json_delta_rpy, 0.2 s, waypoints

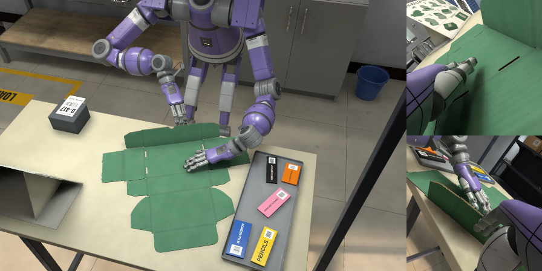R 411 -10 856, 14 13 -98, 79 58 19, 96, tips 15 -8 124, 21 101 125, 4 103 125, -12 103 122. L 573 165 768, 10 -20 -98, -42 88 -22, 30, tips 56 -104 75, 27 -144 97, 5 -154 101, -17 -145 98. Base. Camera 1414 398 1916, -64 -20 -74, -28 96 -2

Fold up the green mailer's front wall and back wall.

{"right": {"position": {"x": 5.1, "y": -0.5, "z": 19.1}, "rotation": {"roll": 1.6, "pitch": -0.1, "yaw": -1.5}, "grip": 0.60, "thumb": {"thumb_x": 1.0, "thumb_y": 32.0, "thumb_z": 3.0}, "index": {"index_x": -1.0, "index_y": -17.0, "index_z": 3.0}, "middle": {"middle_x": 0.0, "middle_y": -11.0, "middle_z": 1.0}, "ring": {"ring_x": 0.0, "ring_y": -5.1, "ring_z": 0.0}}, "left": {"position": {"x": 0.4, "y": 0.0, "z": -1.7}, "rotation": {"roll": 0.7, "pitch": 0.6, "yaw": 0.2}, "grip": 0.28, "thumb": {"thumb_x": -0.2, "thumb_y": -0.1, "thumb_z": 0.0}, "index": {"index_x": 0.0, "index_y": 0.5, "index_z": 0.3}, "middle": {"middle_x": -1.9, "middle_y": 5.1, "middle_z": 5.6}, "ring": {"ring_x": -0.6, "ring_y": -0.1, "ring_z": -0.2}}, "base": {"forward": 0.1, "left": -0.1, "turn_left": 0.0}}
